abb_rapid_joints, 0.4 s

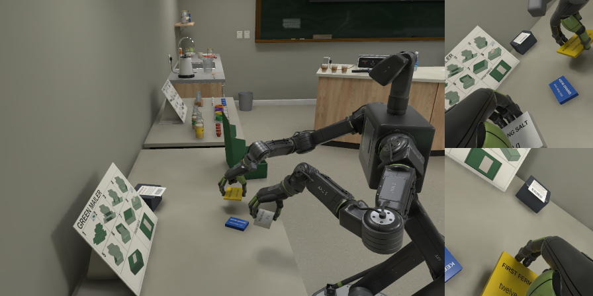R joints 61 6 -63 73 25 -79 55, 601 19 881, 0 0 -100, 100 4 0, 70, tips 15 4 124, 24 88 125, 6 89 125, -10 43 56, -22 42 51. L joints 49 70 -56 131 42 -66 54, 446 250 943, 12 -1 -99, -98 14 -12, 49, tips 16 -13 124, 21 -77 125, 4 -77 125, -13 -77 122, -27 -73 109. Torso joints 423. Base. Camera 364 1275 1610, 20 -90 -38, -98 -22 -1
T_ROB_R: MoveAbsJ [60.7,6.0,-63.3,73.0,24.7,-78.6,54.5], vmax, fine, tool0;
T_ROB_R: g_MoveTo 69.7;
T_ROB_R: Set_thumb [14.5,4.1,124.3];
T_ROB_R: Set_index [23.7,88.2,125.3];
T_ROB_R: Set_middle [5.8,89.3,124.7];
T_ROB_R: Set_ring [-10.0,43.5,55.6];
T_ROB_R: Set_little [-21.9,42.3,50.8];
T_ROB_L: MoveAbsJ [48.5,70.2,-55.9,131.0,41.6,-66.0,54.5], vmax, fine, tool0;
T_ROB_L: g_MoveTo 49.1;
T_ROB_L: Set_thumb [15.7,-13.2,124.2];
T_ROB_L: Set_index [21.2,-77.3,125.4];
T_ROB_L: Set_middle [4.2,-77.3,124.8];
T_ROB_L: Set_ring [-12.7,-77.4,121.5];
T_ROB_L: Set_little [-27.2,-73.4,109.2];
Set_torso [422.9];
Set_base [0.0,0.0,0.0];

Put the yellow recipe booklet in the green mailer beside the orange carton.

T_ROB_R: MoveAbsJ [61.4,15.4,-61.1,87.7,29.2,-84.3,53.2], vmax, fine, tool0;
T_ROB_R: g_MoveTo 54.7;
T_ROB_R: Set_thumb [15.5,16.6,124.3];
T_ROB_R: Set_index [23.2,79.8,125.3];
T_ROB_R: Set_middle [5.7,86.1,124.6];
T_ROB_R: Set_ring [-10.1,43.7,55.4];
T_ROB_R: Set_little [-21.2,41.5,51.5];
T_ROB_L: MoveAbsJ [48.7,70.1,-55.8,131.1,41.8,-66.3,54.5], vmax, fine, tool0;
T_ROB_L: g_MoveTo 34.3;
T_ROB_L: Set_thumb [16.8,-43.1,117.2];
T_ROB_L: Set_index [20.8,-61.2,122.3];
T_ROB_L: Set_middle [4.7,-67.4,122.1];
T_ROB_L: Set_ring [-12.3,-74.0,121.3];
T_ROB_L: Set_little [-27.3,-73.3,109.2];
Set_torso [422.1];
